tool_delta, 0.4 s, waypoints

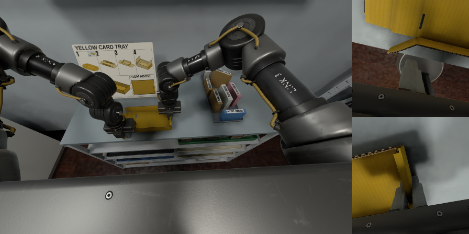R -31 565 349, 0 100 0, 100 0 7, 9. L -226 523 222, 0 100 0, 100 0 7, 0. Base. Head -3 58. Camera 583, 0 85 53, 100 0 0

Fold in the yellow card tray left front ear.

R499501508500500500492 L501500537500500500500 B500500500
